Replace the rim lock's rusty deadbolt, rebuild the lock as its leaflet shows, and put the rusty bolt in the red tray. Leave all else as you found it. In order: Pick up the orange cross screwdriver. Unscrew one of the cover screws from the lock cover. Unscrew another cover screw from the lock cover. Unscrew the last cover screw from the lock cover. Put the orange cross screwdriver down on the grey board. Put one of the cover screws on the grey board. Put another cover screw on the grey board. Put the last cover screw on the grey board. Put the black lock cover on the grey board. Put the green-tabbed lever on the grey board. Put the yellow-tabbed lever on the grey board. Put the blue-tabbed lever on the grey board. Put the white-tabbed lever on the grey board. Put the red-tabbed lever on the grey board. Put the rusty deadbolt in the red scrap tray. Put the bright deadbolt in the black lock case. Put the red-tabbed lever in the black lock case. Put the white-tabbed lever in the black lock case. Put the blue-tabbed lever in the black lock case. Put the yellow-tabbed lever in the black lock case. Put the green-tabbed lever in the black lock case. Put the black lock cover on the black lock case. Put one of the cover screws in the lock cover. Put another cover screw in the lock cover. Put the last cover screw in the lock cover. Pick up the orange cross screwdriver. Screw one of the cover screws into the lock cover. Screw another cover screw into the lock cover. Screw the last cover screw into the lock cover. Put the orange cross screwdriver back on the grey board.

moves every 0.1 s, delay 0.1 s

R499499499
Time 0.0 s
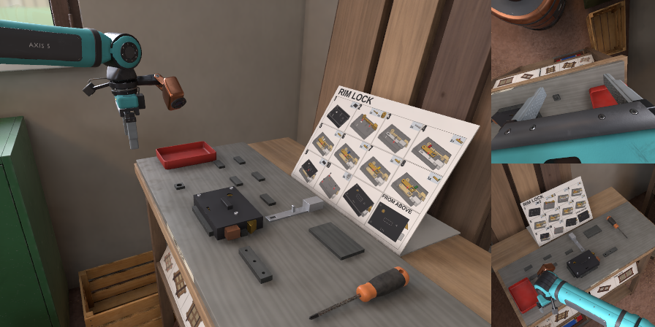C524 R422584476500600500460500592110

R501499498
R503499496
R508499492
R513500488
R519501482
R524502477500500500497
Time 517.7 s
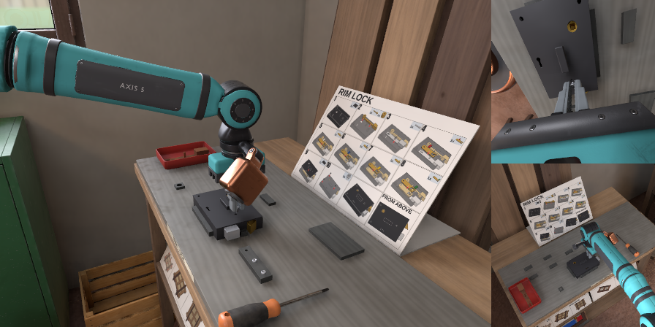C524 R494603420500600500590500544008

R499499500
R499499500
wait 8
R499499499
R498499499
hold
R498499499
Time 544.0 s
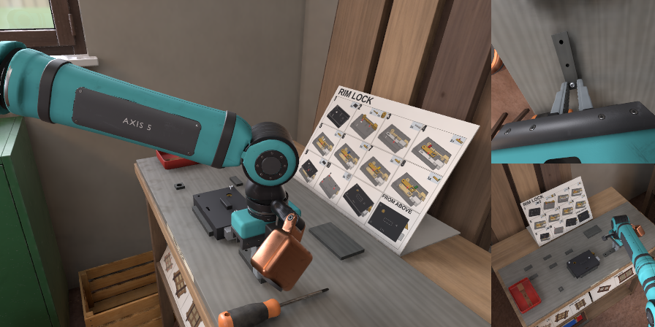C524 R508611377500600500590500543016

R498501500500500500497
hold
R498501500500500500500
R499501500500500500497
hold
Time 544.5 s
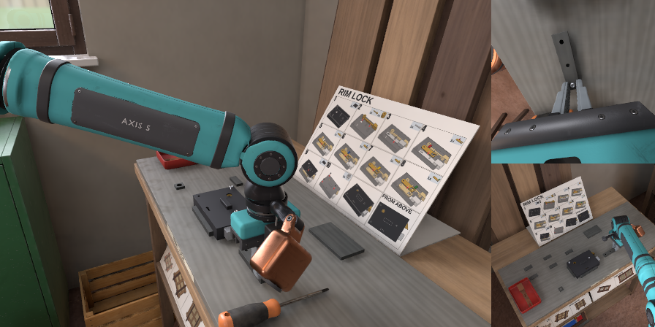C524 R507611377500600500590500543014

R499501501500500500497
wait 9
R499500501
R499499501
R499497501
R499495501
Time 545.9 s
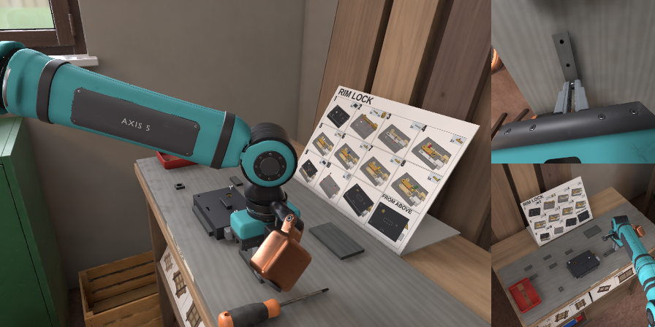C524 R507611377500600500590500543008

R499493501
R499491500
R499492500
R499492500
hold
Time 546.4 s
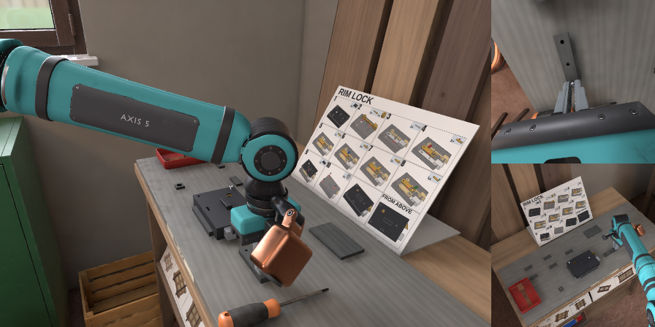C524 R508609377500600500590500543008

R499495501
hold
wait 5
R498498501
hold
hold
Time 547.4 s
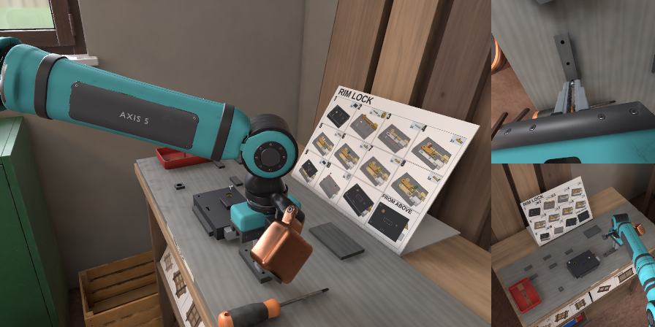C524 R507607377500600500590500543008

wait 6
R499496501
R499493502
R497486505
R495480508
R490478516
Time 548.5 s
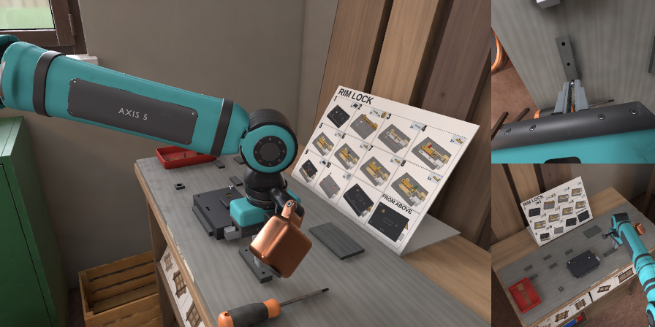C524 R507605378500600500590500543008

R485480523
R480486531
R477491535
R476496538
R476497538
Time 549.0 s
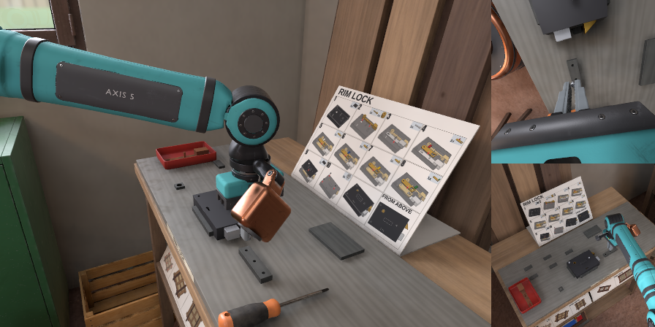C524 R500599390500600500590500543008

R476499539
R475499539
R474499540
R474499539
R476499538
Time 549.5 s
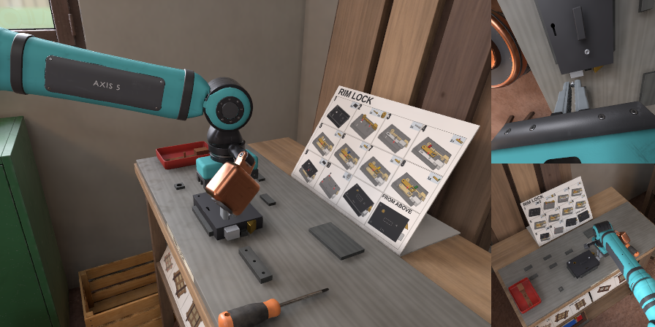C524 R489599407500600500590500543008

R476498538
R477499539
R477499540
R477498540
R477498540
